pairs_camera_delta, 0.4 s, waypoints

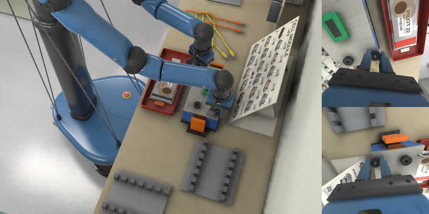R 219 18 1764, 1 49 87, -96 -24 15, 28. L 161 -165 1868, 1 48 87, -69 -63 36, 26. Base. Camera 1677, -2 -48 -87

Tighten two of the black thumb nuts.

R: position x=+1 y=+0 z=+0 rotation rx=+0.8 ry=+24.6 rz=+44.4 grip=-28 | L: position x=+1 y=+0 z=+0 rotation rx=+0.7 ry=+24.6 rz=+44.4 grip=-26 | base forward=+0 left=+0 turn_left=+0.0
